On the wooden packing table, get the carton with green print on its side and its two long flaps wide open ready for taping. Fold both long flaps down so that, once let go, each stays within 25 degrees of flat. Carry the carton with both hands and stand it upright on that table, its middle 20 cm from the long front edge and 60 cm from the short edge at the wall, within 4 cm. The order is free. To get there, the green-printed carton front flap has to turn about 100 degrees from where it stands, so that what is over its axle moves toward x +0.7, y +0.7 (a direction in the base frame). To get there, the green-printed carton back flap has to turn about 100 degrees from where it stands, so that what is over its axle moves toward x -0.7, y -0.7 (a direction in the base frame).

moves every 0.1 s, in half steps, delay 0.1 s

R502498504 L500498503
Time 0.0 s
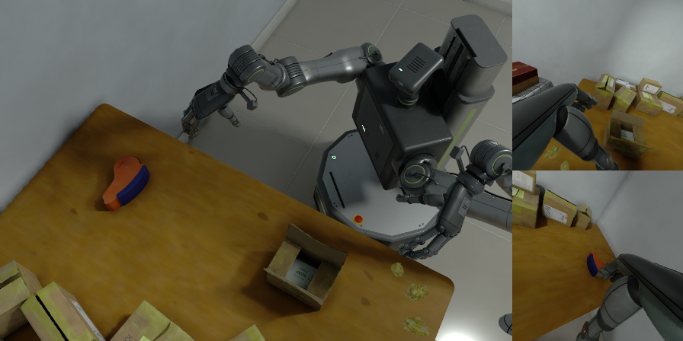C561 R465782442500600500403500476114t518487647i525624648m505625649r485625645l467623622e521791497 L585766359426567507507498600114t518513647i525376648m505376649r485375645l467377622e686786360

R503496503 L500494503
R503490503e501490498 L500488503e497492495
R502480501e501480498 L503478503e495484493
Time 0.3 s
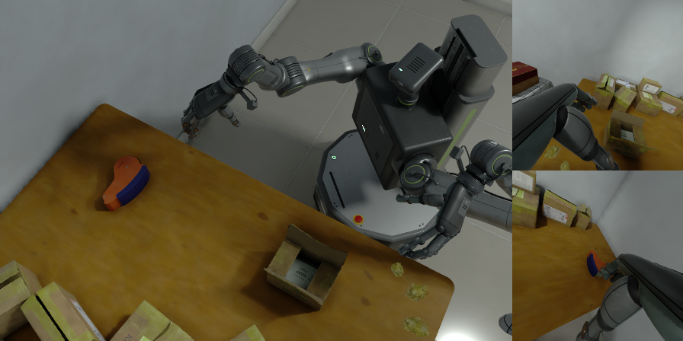C561 R465782442500600500403500476114t518487647i525624648m505625649r485625645l467623622e521791497 L584766359427568507507498600114t518513647i525376648m505376649r485375645l467377622e686786360

R502468501e501470498 L503468503e495474491
R500458503e501458498 L503456503e495462493
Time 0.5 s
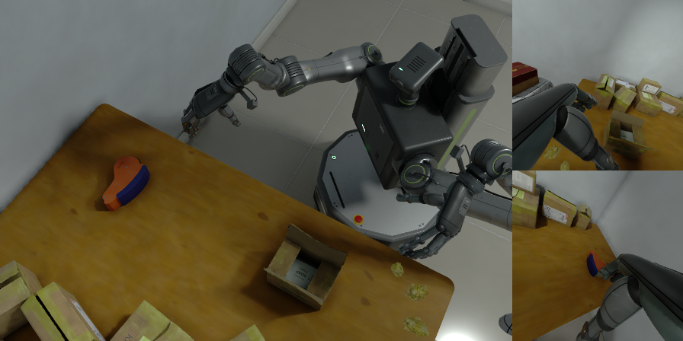C561 R465781442500600500403501476114t518487647i525624648m505625649r485625645l467623622e521789497 L584765359427568507507498600114t518513647i525376648m505376649r485375645l467377622e686785361

R502446504e504446498 L500446503e498450499
R502436504e508432499 L502436504e502440507
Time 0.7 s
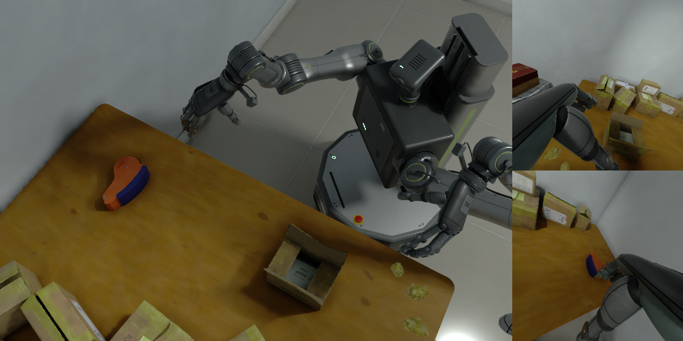C561 R465778442500600501403501476114t518487647i525624648m505625649r485625645l467623622e521786496 L585762359427567507507498600114t518513647i525376648m505376649r485375645l467377622e686782360

R503432503e511428499 L502432504e502436510
R503432503e511430499 L503432503e502438507
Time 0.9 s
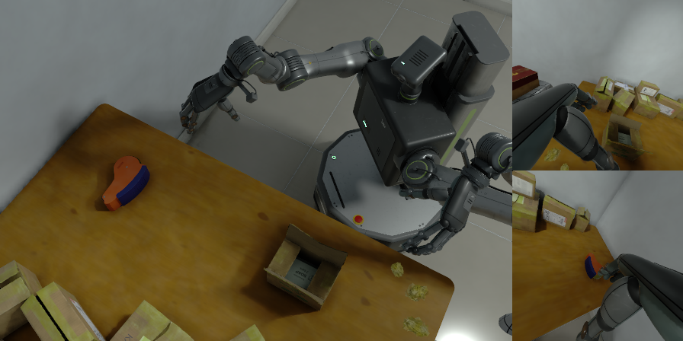C561 R465773442500600501403501476114t518487647i525624648m505625649r485625645l467623622e521781497 L584757359427568507507498600114t518513647i525376648m505376649r485375645l467377622e687777361

R503436503e506436499 L500438503e497442500
R502442504e501442498 L500440503e497446495
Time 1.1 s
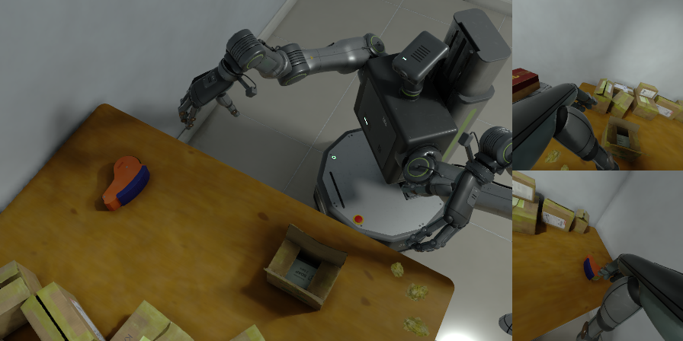C561 R465767442500600500403501476114t518487647i525624648m505625649r485625645l467623622e522775497 L585751359427568506507498600114t518513647i525376648m505376649r485375645l467377622e687771363

R500444503e501444498 L500442503e497446495
R500446503e498448499 L502444504e496448492
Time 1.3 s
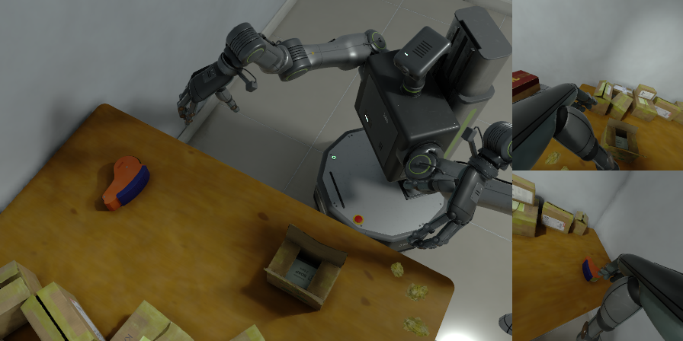C561 R465762442500600500403501476114t518487647i525624648m505625649r485625645l467623622e522770497 L585747359427568507507498600114t518513647i525376648m505376649r485375645l467377622e687767363

R502442504e501444498 L502442504e495448493
R503440503e501442498 L502440504e497446495
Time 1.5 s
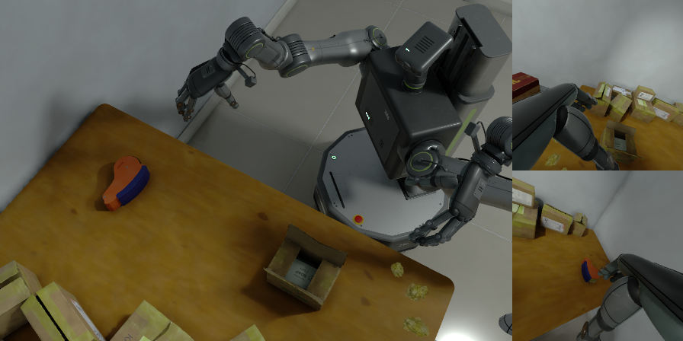C561 R465758442500600500403501476114t518487647i525624648m505625649r485625645l467623622e522766497 L584742359427568507507498600114t518513647i525376648m505376649r485375645l467377622e687762363

R503438503e504440498 L500438503e497442497
R503442503e501442498 L502440501e495446493
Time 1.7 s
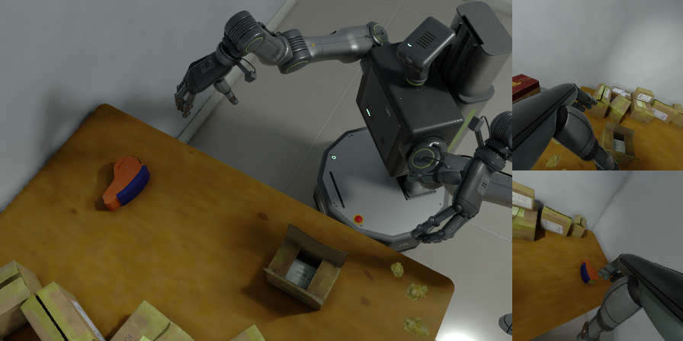C561 R465753442500600500403500476114t518487647i525624648m505625649r485625645l467623622e522761497 L584738359427568507507498600114t518513647i525376648m505376649r485375645l467377622e687758363

R502444504e500446497 L503444503e495448491
R502444504e501446498 L503442503e495448493
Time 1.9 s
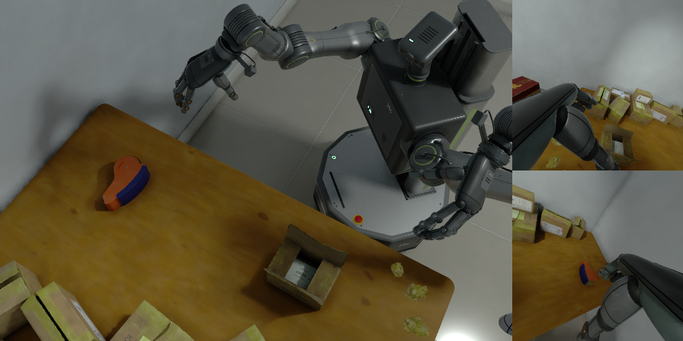C561 R465749442500600500403500476114t518487647i525624648m505625649r485625645l467623622e522756497 L584733359427568507507498600114t518513647i525376648m505376649r485375645l467377622e687753363

R502442504e504442498 L502442504e497446497
R502442504e504444498 L502442504e495446496
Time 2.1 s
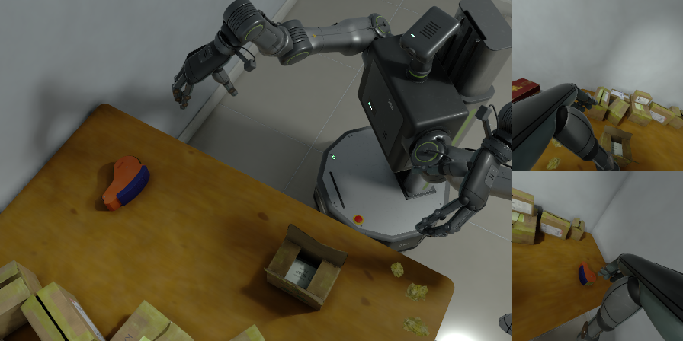C561 R465744442500600500403500476114t518487647i525624648m505625649r485625645l467623622e522752497 L585728359427568507507498600114t518513647i525376648m505376649r485375645l467377622e687748362

R502442504e501444498 L502442504e497446495
R503444503e501444498 L500442503e495446493
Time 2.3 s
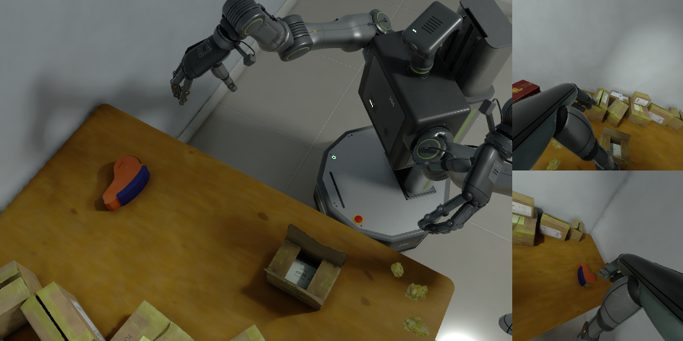C561 R465740442500600501403501476114t518487647i525624648m505625649r485625645l467623622e522748497 L585724359427568507507498600114t518513647i525376648m505376649r485375645l467377622e687744363

R502444501e501446498 L500442503e495448493
R503442503e503444497 L500442503e495446493
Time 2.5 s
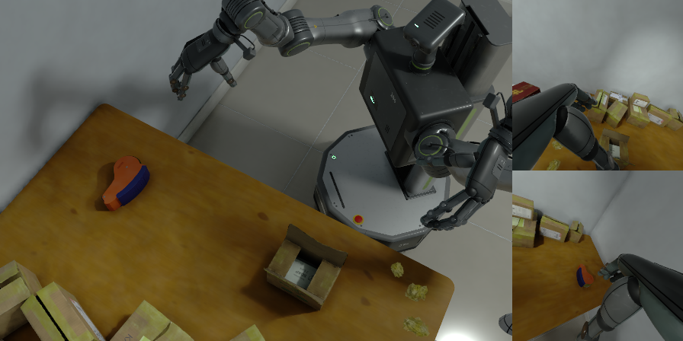C561 R465735442500600500403500476114t518487647i525624648m505625649r485625645l467623622e522743497 L585719359427568507507498600114t518513647i525376648m505376649r485375645l467377622e687739363

R502442504e501442498 L502442504e495446493
R502440504e503442500 L502440504e497446495
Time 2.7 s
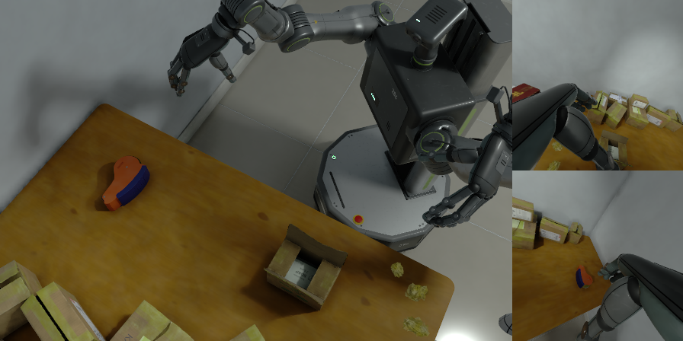C561 R465731442500600500403500476114t518487647i525624648m505625649r485625645l467623622e522739497 L584715359427568507507498600114t518513647i525376648m505376649r485375645l467377622e687735363

R502442504e501444498 L503440503e495446493
R502442504e501442498 L503440503e495446493
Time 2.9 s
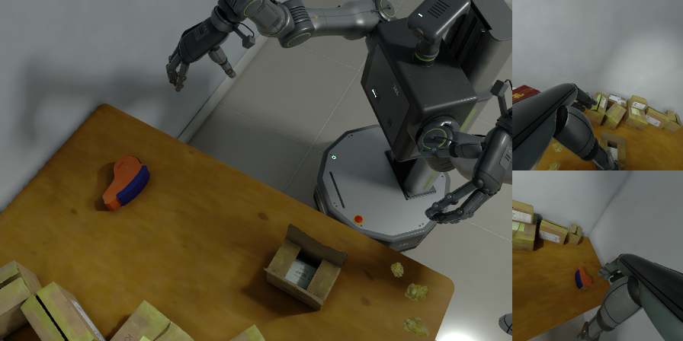C561 R465726442500600500403500476114t518487647i525624648m505625649r485625645l467623622e522734497 L584710359427568507507498600114t518513647i525376648m505376649r485375645l467377622e687730363

R503446503e500448497 L503444503e493450489
R503452503e494458498 L502452504e490456481
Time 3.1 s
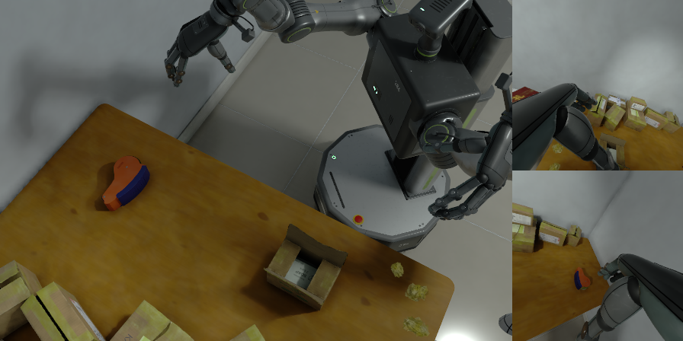C561 R465721442500600500403500476114t518487647i525624648m505625649r485625645l467623622e522729497 L585705359427568507507498600114t518513647i525376648m505376649r485375645l467377622e687725363

R503462503e493468496 L502462504e488466477
R502474504e494478498 L500474503e490476481
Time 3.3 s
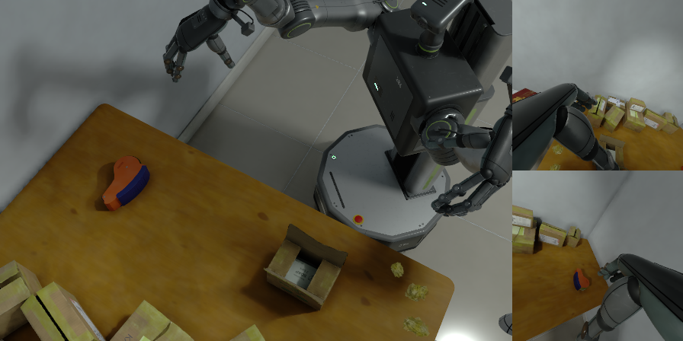C561 R465717442500600500403500476114t518487647i525624648m505625649r485625645l467623622e522726497 L585701359427568507507498600114t518513647i525376648m505376649r485375645l467377622e687721362

L500484503
hold
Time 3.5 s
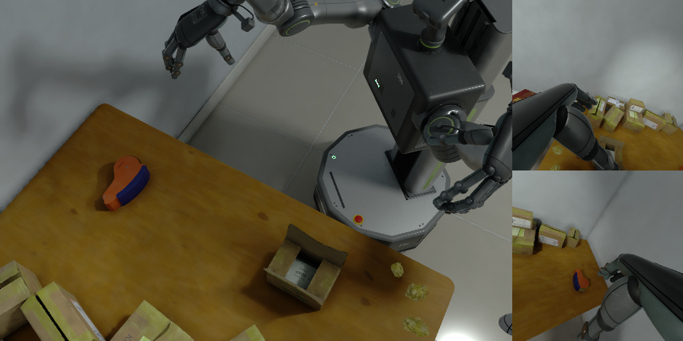C561 R465715442500600500403500476114t518487647i525624648m505625649r485625645l467623622e521724497 L585699359426567507507498600114t518513647i525376648m505376649r485375645l467377622e686719360

hold
hold
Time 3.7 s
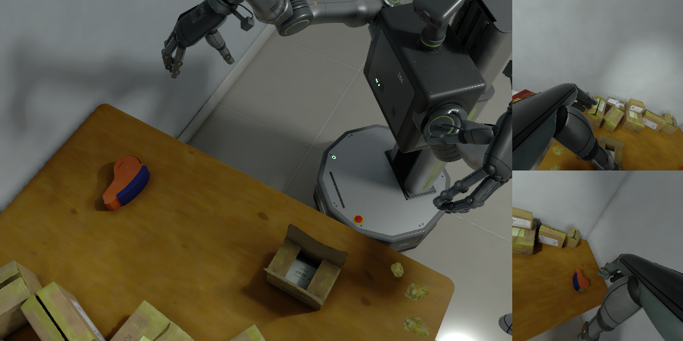C561 R465715442500600501403500476114t518487647i525624648m505625649r485625645l467623622e520723497 L584698359427568507507498600114t518513647i525376648m505376649r485375645l467377622e686718360

R503496503 L503496503
hold
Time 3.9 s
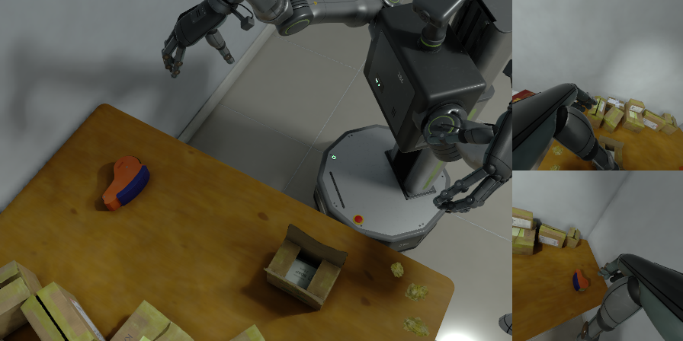C561 R465714442500600500403500476114t518487647i525624648m505625649r485625645l467623622e520723497 L584698359427568507507498600114t518513647i525376648m505376649r485375645l467377622e686718360

hold
R500508497498498499500 L494502501498502499500
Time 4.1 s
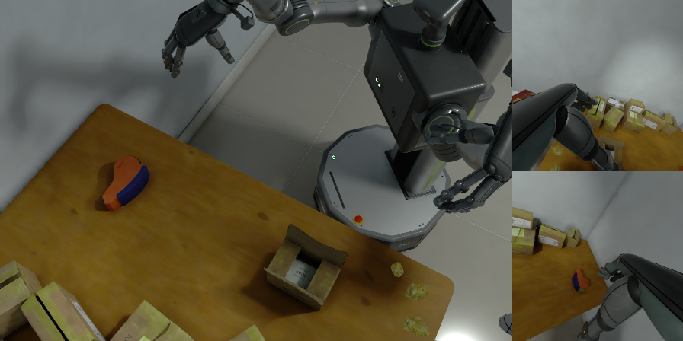C561 R465714442500600501403501476114t518487647i525624648m505625649r485625645l467623622e521723497 L584698359427568507507498600114t518513647i525376648m505376649r485375645l467377622e686718360

R496526489497494495500 L485512496497504495500
R492556475496488489500 L468526489491508490500
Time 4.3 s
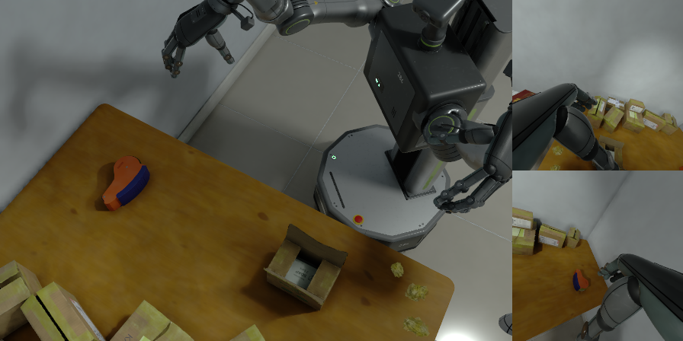C561 R465714442501600500403501476114t518487647i525624648m505625649r485625645l467623622e521723497 L584698359427568507507498600114t518513647i525376648m505376649r485375645l467377622e686718360

R487586463494480482500 L451542480487512484500
R487612450494476476500 L438556477485518480500
